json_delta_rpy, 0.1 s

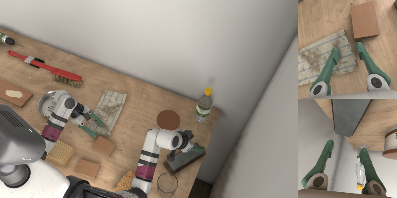R 543 -359 84, 57 -37 -74, 54 84 0, 73. L 447 62 20, 5 -61 -79, -100 -1 -5, 47. Camera -79 -420 1213, 53 23 -81, 42 -91 2

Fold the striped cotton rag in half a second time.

{"right": {"position": {"x": 0.0, "y": -0.1, "z": 0.0}}, "left": {"position": {"x": 3.2, "y": -0.1, "z": -0.7}, "rotation": {"roll": -0.1, "pitch": -0.1, "yaw": -0.1}, "grip": 0.20}}
